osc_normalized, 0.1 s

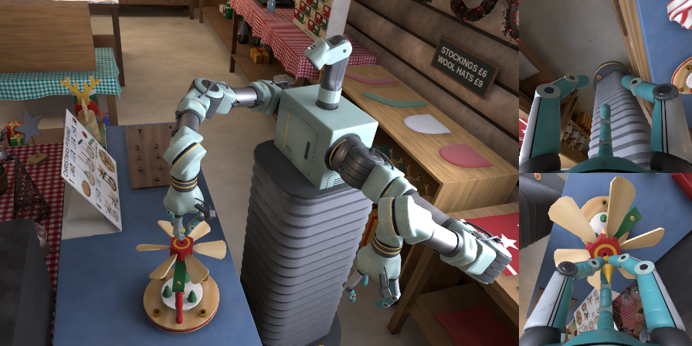R 528 137 296, 2 0 -100, 99 -15 2, 7, tips 0 -9 145, 11 7 146, -11 7 145. L 223 495 309, 1 -1 -100, 99 -11 1, 55, tips 0 36 147, 31 -18 147, -30 -18 147. Base. Camera 798 874 1066, -44 -68 -59, -87 48 10

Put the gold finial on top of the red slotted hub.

[-0.004, -0.004, -0.013, -0.021, -0.002, 0.000, 1.00, 0.000, 0.000, 0.000, 0.000, 0.000, 0.000, 0.000, 0.000, 0.000, 0.000, 0.000, 0.000, 0.000, 0.000, 0.000, 0.23, 0.000, 0.000, 0.000, 0.000, 0.000, 0.000, 0.000, 0.000, 0.000, 0.000, 0.000, 0.000]
